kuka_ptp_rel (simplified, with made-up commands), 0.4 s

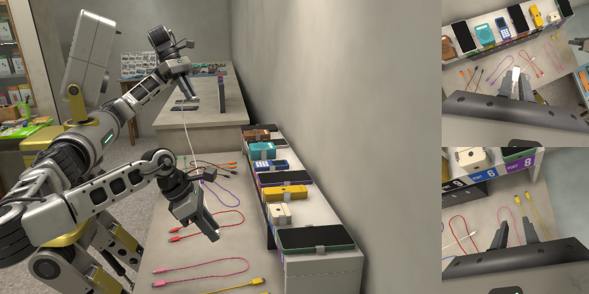R joints 112 82 -102 125 77 -74 44, 437 -331 155, 50 0 -86, 1 -100 0, 31. L joints 120 37 -65 107 107 -100 46, 375 85 389, 42 -27 -86, -54 -84 0, 15. Torso joints 331. Base. Camera 472 -953 610, -1 93 -37, 100 -1 -6

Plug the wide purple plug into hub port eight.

L: PTP_REL {A1 2.48, A2 -1.89, A3 4.63, A4 -6.19, A5 5.53, A6 -3.45, A7 -8.48}
L: GRIP(0.0)
